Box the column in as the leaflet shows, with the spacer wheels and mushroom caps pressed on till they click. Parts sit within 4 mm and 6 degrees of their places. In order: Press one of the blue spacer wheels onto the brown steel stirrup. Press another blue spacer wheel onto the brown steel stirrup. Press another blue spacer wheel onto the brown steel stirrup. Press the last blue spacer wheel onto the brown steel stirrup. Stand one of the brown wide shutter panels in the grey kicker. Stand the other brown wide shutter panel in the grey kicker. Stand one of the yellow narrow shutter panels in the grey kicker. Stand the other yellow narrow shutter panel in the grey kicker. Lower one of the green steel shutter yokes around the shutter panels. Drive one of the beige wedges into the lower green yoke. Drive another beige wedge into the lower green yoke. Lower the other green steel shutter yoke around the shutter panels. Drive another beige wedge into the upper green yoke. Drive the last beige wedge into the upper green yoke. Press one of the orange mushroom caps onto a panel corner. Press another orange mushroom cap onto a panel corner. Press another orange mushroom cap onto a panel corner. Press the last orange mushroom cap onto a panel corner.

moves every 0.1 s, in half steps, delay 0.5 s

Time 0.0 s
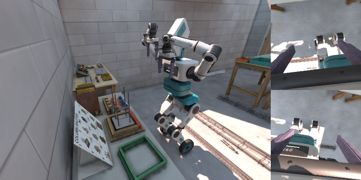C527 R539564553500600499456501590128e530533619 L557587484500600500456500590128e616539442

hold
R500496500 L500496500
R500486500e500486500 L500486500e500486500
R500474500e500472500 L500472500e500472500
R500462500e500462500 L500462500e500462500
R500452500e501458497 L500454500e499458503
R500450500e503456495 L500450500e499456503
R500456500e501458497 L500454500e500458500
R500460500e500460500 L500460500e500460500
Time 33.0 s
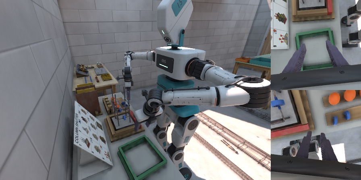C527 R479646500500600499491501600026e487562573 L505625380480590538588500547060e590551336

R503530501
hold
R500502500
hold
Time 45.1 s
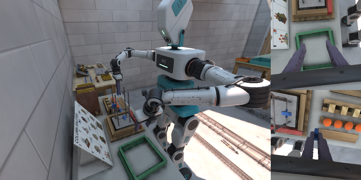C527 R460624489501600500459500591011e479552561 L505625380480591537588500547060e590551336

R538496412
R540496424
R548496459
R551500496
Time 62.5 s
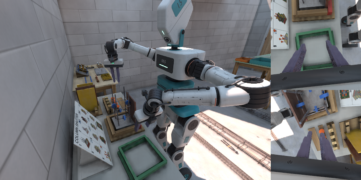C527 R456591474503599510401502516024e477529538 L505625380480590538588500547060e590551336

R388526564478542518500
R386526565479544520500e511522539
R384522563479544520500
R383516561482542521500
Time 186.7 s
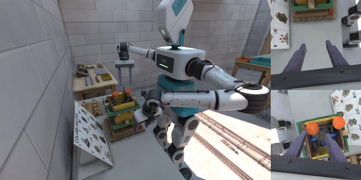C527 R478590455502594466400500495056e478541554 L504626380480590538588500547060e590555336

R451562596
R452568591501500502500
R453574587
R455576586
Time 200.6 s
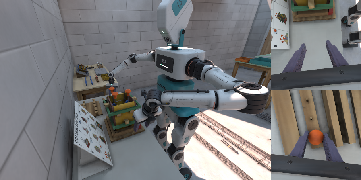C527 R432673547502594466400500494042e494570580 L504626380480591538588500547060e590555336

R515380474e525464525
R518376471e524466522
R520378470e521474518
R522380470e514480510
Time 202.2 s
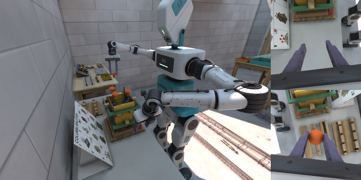C527 R451592511502594467400500495042e499550586 L504626380480591537588500547060e590555336

R554486390e455464426
R548494396e458472423
R531516433e474494454
R513536475e492508488
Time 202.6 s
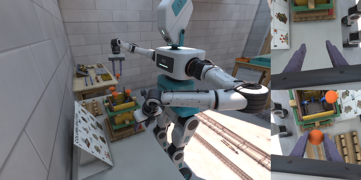C527 R464587487502594467400500495042e490546576 L504625380480591537588500547060e590555336

R503528497e499512504
hold
hold
R500502500
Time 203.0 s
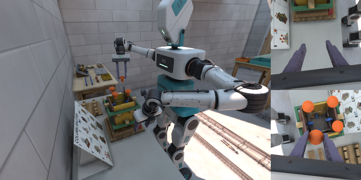C527 R474587466502594467400500495042e481540561 L504626380480590538588500547060e590555336

hold
R501510497
R503518495
R503520495
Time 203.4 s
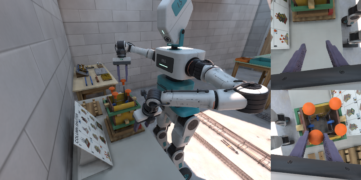C527 R475590465502594466400500495042e481541561 L504626380480591538588500547060e590555336

R502516499
hold
R500502500
hold
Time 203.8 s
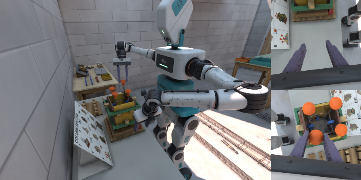C527 R475593465502594466400500495042e480542561 L504625380480590538588500547060e590555336

hold
R500514500
R500526500
R500528500
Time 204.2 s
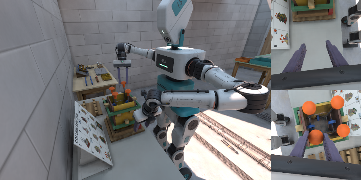C527 R475595464502594466400500495042e480543561 L504625380480590538588500547060e590555336

R502524499
R502522499
R500518500
R500514500
hold
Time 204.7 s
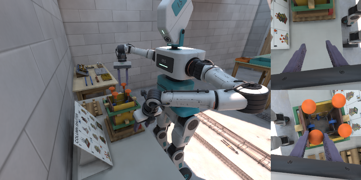C527 R475599464502594466400500495042e480545561 L504626380480591538588500547060e590555336

R502514499
hold
R502514499502500499514
R502512499
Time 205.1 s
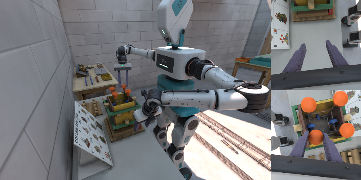C527 R475601464502594465400500495042e480546562 L504625380480590538588500547060e590555336

R502508499
R501504497
R500494500
hold
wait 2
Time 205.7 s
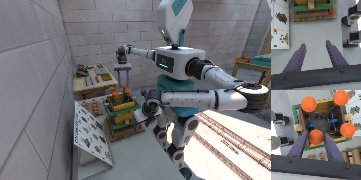C527 R476603464502594466400500495056e480546561 L504626380480591538588500547060e590555336

R500472500
R497446503497500499519e506478504
R486444528496498499500e518484530
R473454557494496500500e530502553
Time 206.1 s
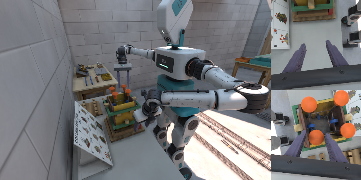C527 R476602464502594466400500495056e480546561 L504625380480590538588500547060e590555336

R465472574491496499500e541516569
R463492580491494499534e549520572
R463512580491494499500
R462526576491496499500
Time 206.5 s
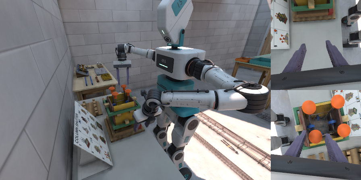C527 R474593467502593465400500494056e482543564 L504626380480590538588500547060e590555336

R462536576491496499500
R463538573491494499500
R469534559491496499500
R474526544494498500500
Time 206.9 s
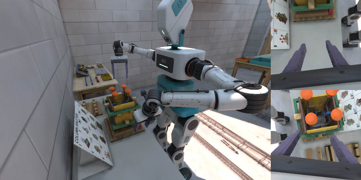C527 R466590484504591458401500490090e492548579 L504626380480590538588500547060e590555336

R485516524
hold
R500500500502500499500
hold
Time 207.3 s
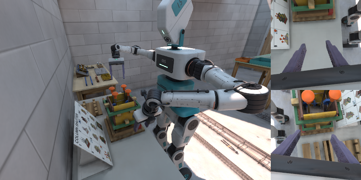C527 R459598499507587451401501486090e502553588 L504625380480590538588500547060e590555336

hold
hold
hold
hold
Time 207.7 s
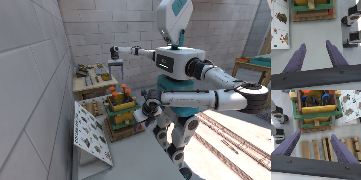C527 R457600503507587451401500486090e504554589 L504626380480590538588500547060e590555336

hold
hold
hold
hold
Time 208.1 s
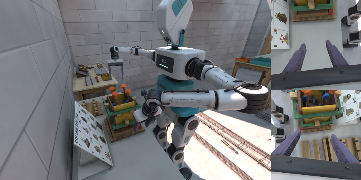C527 R457600503507587451401501486090e503554589 L504625380480590538588500547060e590555336

hold
hold
hold
hold
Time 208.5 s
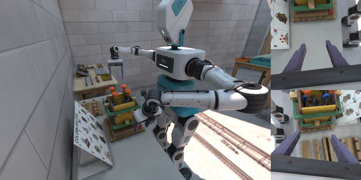C527 R457600503507587451401500486090e503554589 L504625380480590538588500547060e590555336

done
